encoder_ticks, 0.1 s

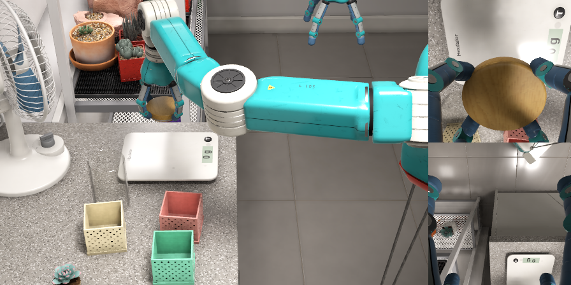R joints 93 19 -57 82 91 -107 -8, 419 18 276, 0 0 -100, 0 100 0, 126, tips 0 -73 123, 72 0 123, 0 72 123, -72 0 123. L joints 71 51 -56 61 -101 95 -68, 588 370 161, 3 2 -100, 0 -100 -2, 68, tips 0 45 123, 39 0 123, 0 -36 123, -41 0 123. Torso joints 554. Camera -390 1145 1029, 57 -54 -61, -70 -72 -2
3107,2260,1405,2984,3084,835,1961,126,0,-73,123,72,0,123,0,72,123,-72,0,123,2861,2630,1413,2739,902,3124,1271,68,0,45,123,39,0,123,0,-36,123,-41,0,123,554

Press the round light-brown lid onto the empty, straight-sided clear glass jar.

3107,2260,1405,2983,3084,835,1961,126,0,-73,123,72,0,123,0,72,123,-72,0,123,2835,2698,1446,2775,912,3146,1236,53,0,9,110,-4,1,101,0,6,100,5,1,100,554
